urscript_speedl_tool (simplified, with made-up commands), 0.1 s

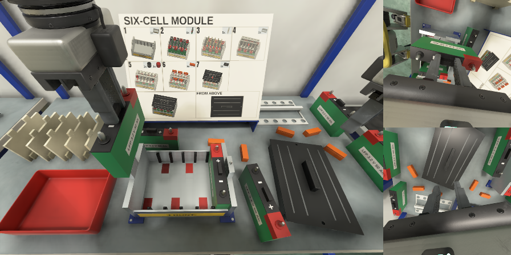R 320 215 202, 0 100 0, -89 0 -47, 30. L -127 165 186, 0 100 0, -2 0 100, 28. Base. Head 0 49. Camera 431, 0 75 66, 100 0 0

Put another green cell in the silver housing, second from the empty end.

right: speedl(in_tool([0.000, 0.000, 0.000, 0.00, 0.00, 0.00]), a=5)
right: rq_move(186)
left: speedl(in_tool([-0.121, -0.069, 0.157, 0.00, 0.00, 0.00]), a=5)
left: rq_move(254)
set_base([0.000, 0.000, 0.00])
set_head([0.00, 0.00])
